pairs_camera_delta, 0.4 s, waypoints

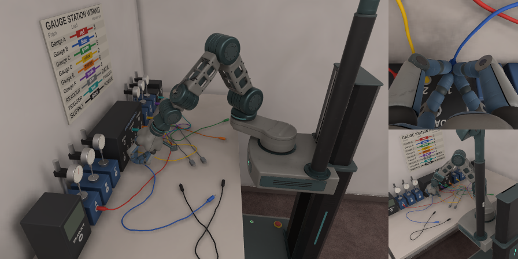R -231 116 1065, -56 69 46, -65 -1 -76, 10, tips 0 -17 155, 13 0 154, 0 12 153, -11 0 153. Base. Camera 1566, 0 -85 -52

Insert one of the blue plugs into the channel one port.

position x=+12 y=+29 z=+6 rotation rx=-1.0 ry=+1.4 rz=-3.6 grip=-10 thumb thumb_x=+0 thumb_y=+2 thumb_z=-1 index index_x=-3 index_y=+0 index_z=-1 middle middle_x=+0 middle_y=-1 middle_z=-1 ring ring_x=+1 ring_y=+0 ring_z=+0 | base forward=+0 left=+0 turn_left=+0.0
